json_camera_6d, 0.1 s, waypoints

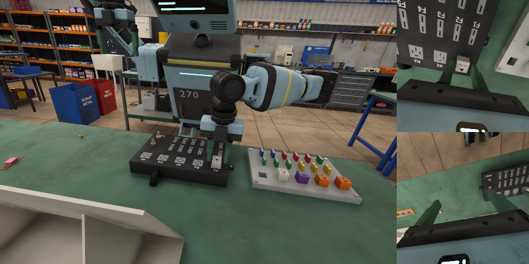R -273 -280 613, -6 90 44, 98 12 -12, 110. L 57 75 523, -6 89 44, 98 13 -12, 38. Base. Camera 371, 6 -90 -44
{"right": {"position": [-0.273, -0.280, 0.613], "rotation": [0.165, -0.429, 0.888, 0.985, 0.122, -0.124], "gripper": 0.110}, "left": {"position": [0.057, 0.075, 0.523], "rotation": [0.166, -0.430, 0.888, 0.984, 0.125, -0.123], "gripper": 0.038}, "base": [0.000, 0.000, 0.000]}

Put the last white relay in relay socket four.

{"right": {"position": [-0.273, -0.280, 0.613], "rotation": [0.165, -0.429, 0.888, 0.985, 0.122, -0.124], "gripper": 0.110}, "left": {"position": [0.109, 0.052, 0.508], "rotation": [0.164, -0.430, 0.888, 0.985, 0.123, -0.122], "gripper": 0.043}, "base": [0.000, 0.000, 0.000]}
